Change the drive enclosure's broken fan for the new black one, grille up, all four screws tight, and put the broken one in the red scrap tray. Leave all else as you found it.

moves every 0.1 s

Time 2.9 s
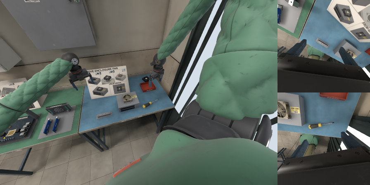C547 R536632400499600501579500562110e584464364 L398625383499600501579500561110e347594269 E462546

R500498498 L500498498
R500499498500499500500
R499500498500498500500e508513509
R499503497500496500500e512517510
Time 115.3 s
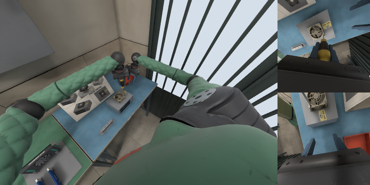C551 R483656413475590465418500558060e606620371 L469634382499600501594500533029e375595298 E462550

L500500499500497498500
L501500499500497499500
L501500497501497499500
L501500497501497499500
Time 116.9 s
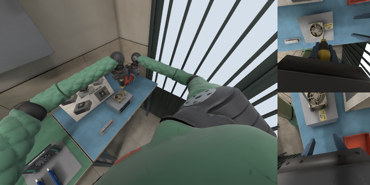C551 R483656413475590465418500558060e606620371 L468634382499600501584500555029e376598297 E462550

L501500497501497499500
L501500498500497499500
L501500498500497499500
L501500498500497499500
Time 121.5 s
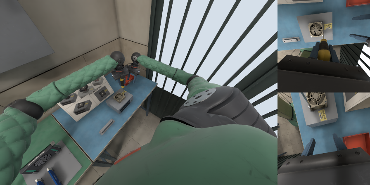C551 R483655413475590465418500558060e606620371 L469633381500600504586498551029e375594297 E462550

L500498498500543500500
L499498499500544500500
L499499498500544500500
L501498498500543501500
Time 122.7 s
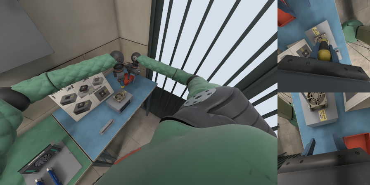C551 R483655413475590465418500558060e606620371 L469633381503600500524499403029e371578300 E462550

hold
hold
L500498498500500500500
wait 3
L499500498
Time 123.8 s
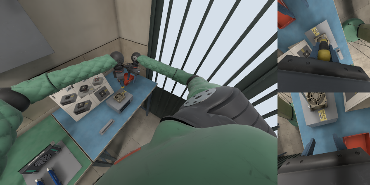C551 R483655413475590465418500558060e606620371 L469634380503600500523500403029e371578299 E462550

L500501499
L500501499
hold
L500501498
hold
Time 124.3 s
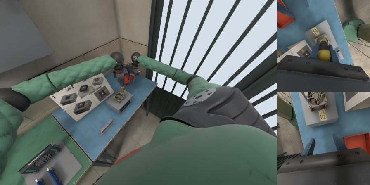C551 R483655413475590465418500558060e606620371 L469634381503600500523500403029e371578300 E462550

hold
hold
hold
L500500498
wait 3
L500498498500500500500
L501496498500500501500
L501495498
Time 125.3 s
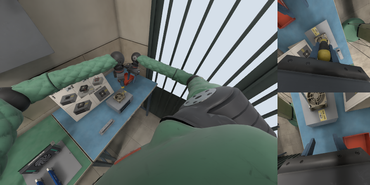C551 R483655413475590465418500558060e606620371 L470633380502600500523500403029e371578300 E462550

L502495499500500502500
L502496499
L501497498
hold
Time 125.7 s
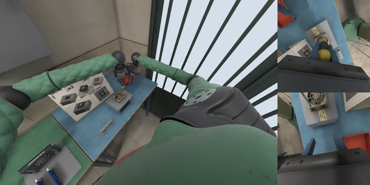C551 R483655413475590465418500558060e606620370 L470633380500600500523500403029e372577301 E462550

hold
hold
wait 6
L499498498
hold
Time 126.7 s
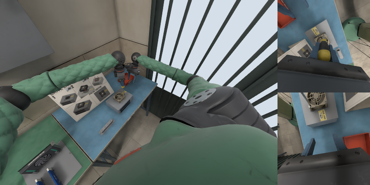C551 R483655413475590465418500558060e606620371 L470633380501600500523500403029e372577300 E462550

L499498498
L499498498
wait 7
L500498499
hold
hold
hold
L499498498
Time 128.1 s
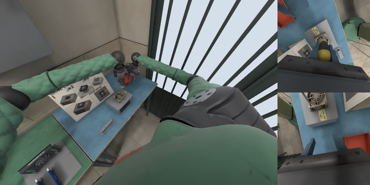C551 R483655413475590465418500558060e606620371 L470633380501600500523500403029e371577300 E462550

hold
hold
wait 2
L500500498
L500501498
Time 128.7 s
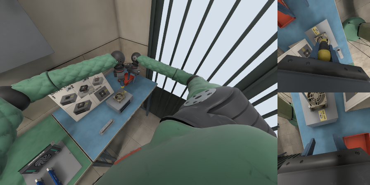C551 R483655413475590465418500558060e606620371 L469633380501600500523500403029e371577300 E462550

L500501498
L500500499
L500500499
L500501498
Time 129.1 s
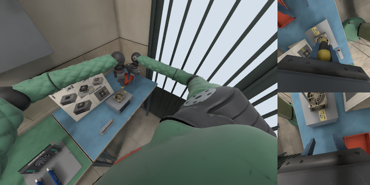C551 R483655413475590465418500558060e606620371 L469634380501600500523500403029e371578300 E462550

L500501498
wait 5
L500500498
hold
hold
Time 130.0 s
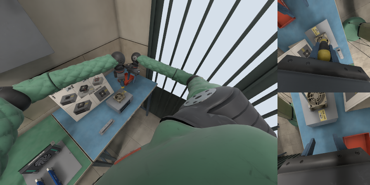C551 R483655413475590465418500558060e606620371 L469634381500600500523500403029e372578300 E462550

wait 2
L500498498
L500496498
L500495498
L500495498
L500496498
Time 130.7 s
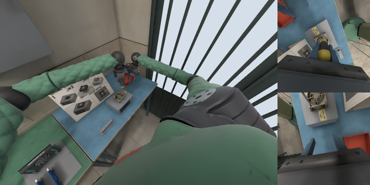C551 R483655413475590465418500558060e606620370 L470633380501600500523500403029e371577300 E462550

hold
hold
hold
L500498499500493500500
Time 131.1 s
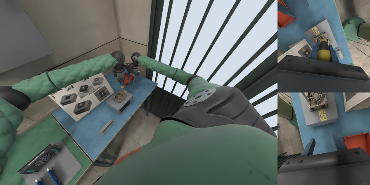C551 R483655413475590465418500558060e606620371 L469633380501600500524500403029e371577300 E462550

L500498499500480500500
L500498498500469500500
L500498498500465500500
L500498498500472500500
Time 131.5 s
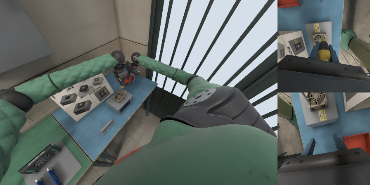C551 R483655413475590465418500558060e606620371 L470632381501600500563500422029e372580300 E462550

L500499498500485500500
hold
hold
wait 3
L500499499
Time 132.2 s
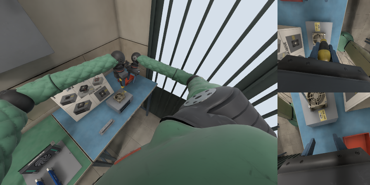C551 R483655413475590465418500558060e606620371 L470633381501600500569500427029e372582300 E462550

L500500499
L500501498
L500501498
L500501498
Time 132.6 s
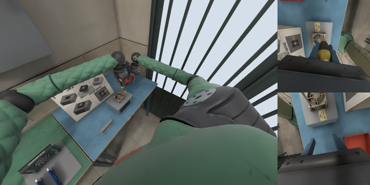C551 R483655413475590465418500558060e606620371 L470634381500600500569500427029e372582300 E462550

L500500498
L500501498
hold
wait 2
L500500499
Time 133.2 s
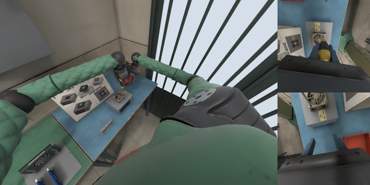C551 R483655413475590465418500558060e606620371 L470634381500600500569500427029e372582300 E462550

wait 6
L500500498
hold
L500499498
hold
L500498498
L501498498
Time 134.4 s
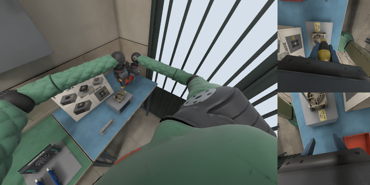C551 R483655413475590465418500558060e606620371 L470634381500600500569500427029e373582300 E462550

hold
L502498498
L501497498
hold
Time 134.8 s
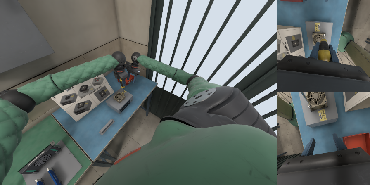C551 R483655413475590465418500558060e606620370 L470634381500600500569500427029e373582300 E462550

hold
hold
L500499498
L500500498
L501501497
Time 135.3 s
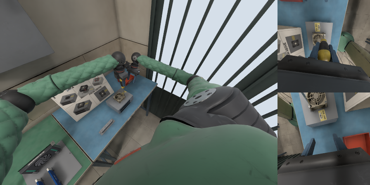C551 R483655413475590465418500558060e606620371 L470634381500600501569500427029e373582300 E462550

hold
L500501499499502499500
L499501499499506499500
L499501497500508499500
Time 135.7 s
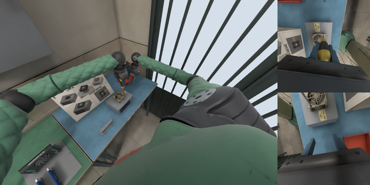C551 R483655413475590465418500558060e606620371 L470634381500600500564500423029e373582300 E462550

L499501498500509499500
L500500499499509500500
L500500499499510500500
L500501498500510500500
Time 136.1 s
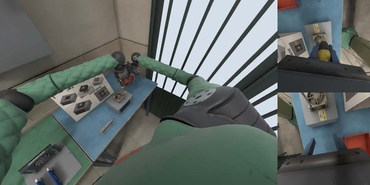C551 R483655413475590465418500558060e606620371 L470634381501600500553499415029e373581300 E462550

L500501498500509500500
L499501498500509500500
L499500498500510500500
L499501499500510500500
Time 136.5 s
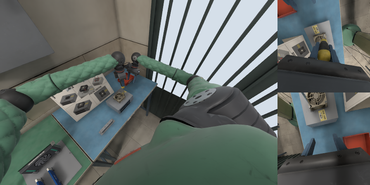C551 R483655413475590465418500558060e606620371 L470634381501600500541499409029e372581300 E462550

L499501499500509500500
L499501497501507500500
L499500497501504500500
hold
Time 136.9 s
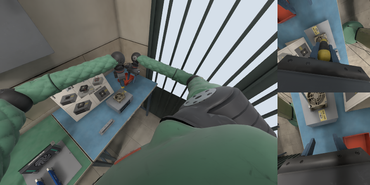C551 R483655413475590465418500558060e606620371 L469634381501600500533500406029e372580300 E462550

L500499498
L500499498
L499498498
L499498497
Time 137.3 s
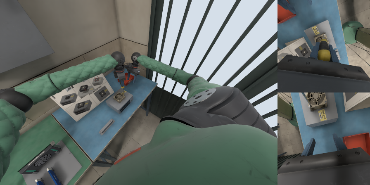C551 R483655413475590465418500558060e606620371 L469634380501600500533500406029e372580300 E462550

L499498497
L499498497
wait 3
L500499498
L500500498
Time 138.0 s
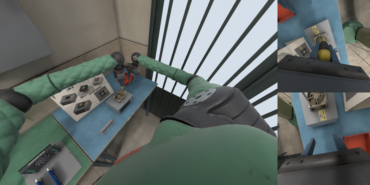C551 R483655413475590465418500558060e606620371 L469634380501600500533500406029e371580299 E462550

L501501498
hold
L501501499500499500500
L501501499500495500500
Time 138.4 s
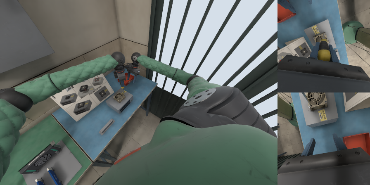C551 R483655413475590465418500558060e606620371 L469634380500600500534500406029e372580300 E462550

L499501499500492499500
L499501499500490499500
L499501498500490499500
L500500498500490500500
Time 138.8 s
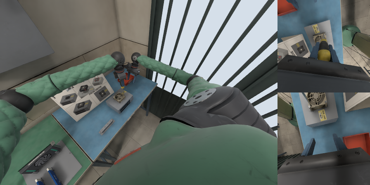C551 R483655413475590465418500558060e606620371 L469634380501600500547500412029e372581300 E462550

L500500498500491500500
L500500498500491500500
L501500499500490500500
L501500499500490500500
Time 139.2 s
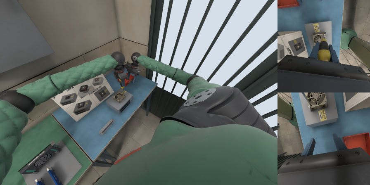C551 R483655413475590465418500558060e606620371 L469634381500600500559500419029e372582300 E462550

L501500499500490500500
L499500499500491499500
L499500498500492499500
hold
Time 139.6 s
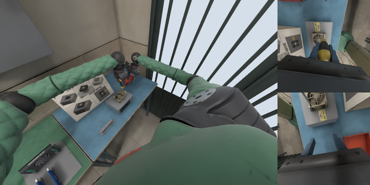C551 R483655413475590465418500558060e606620371 L469634381501600500568500427029e372584299 E462550

L500499498
hold
L500498498
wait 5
L500498498
hold
hold
L500500498
L500501498
hold
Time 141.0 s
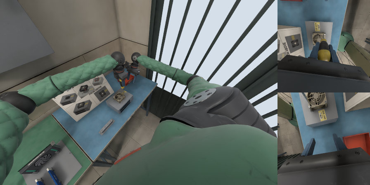C551 R483655413475590465418500558060e606620371 L469634380501600500568500427029e372584299 E462550

L501501498500502500500
L501501498500505500500
L500501498500508500500
L499501499500510499500
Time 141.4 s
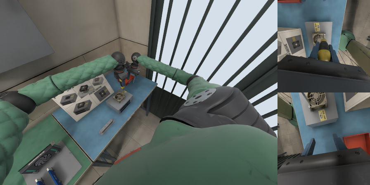C551 R483655413475590465418500558060e606620371 L469634380500600500564500423029e372583300 E462550

L499501499500510499500
L500501499500509500500
L500501499500509500500
L500500497501510500500
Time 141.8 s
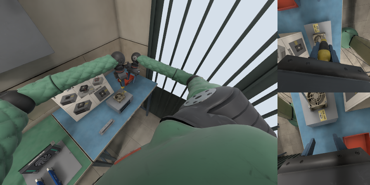C551 R483655413475590465418500558060e606620371 L469634381501600499552499415029e372583300 E462550

L499500498501510500500
L499500499500510500500
L499500499500510500500
L499500499500509500500
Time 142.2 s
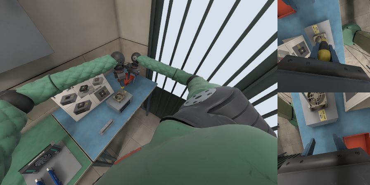C551 R483655413475590465418500558060e606620371 L469634380501600500539499408029e372582300 E462550

L499500499500507500500
L501500498501504501500
L501499498
hold
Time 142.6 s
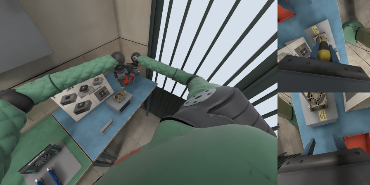C551 R483655413475590465418500558060e606620371 L469634380500600500533500406029e372581300 E462550

L499498499
hold
L499498499
hold
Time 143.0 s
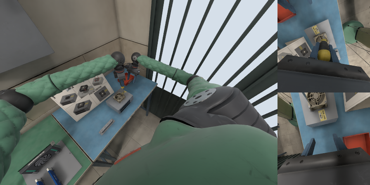C551 R483655413475590465418500558060e606620371 L469634380500600500533500406029e372581300 E462550

L500497500
L500497499
hold
hold
L500499498
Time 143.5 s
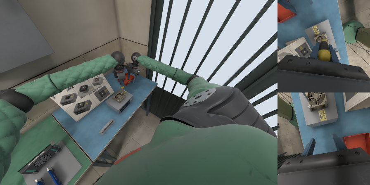C551 R483655413475590465418500558060e606620371 L469634381500600500533500406029e372581300 E462550

L500500498
L500501498
L500501499
L500501499500499500500
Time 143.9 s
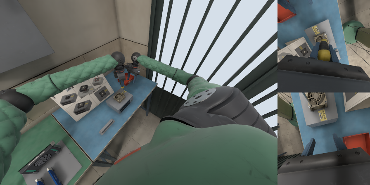C551 R483655413475590465418500558060e606620371 L469634381500600500533500406029e372581300 E462550

L500501499500495500500
L499501499500491499500
L499501499500490499500
L500501498500491500500
